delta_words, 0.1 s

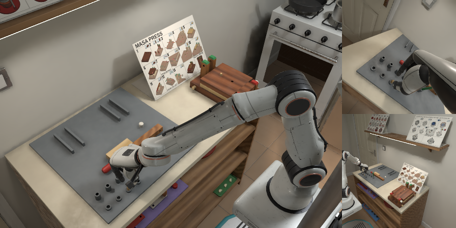R -160 998 645, 0 100 0, -81 0 58, 9, tips 21 45 177, 22 89 178, 9 62 105, -14 57 94, -30 56 85. Base. Camera 1070, 0 71 71, 100 -1 0

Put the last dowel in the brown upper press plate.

R right 1 down 6 close 1i499500500m500500500r500500500l500500499 B500500500
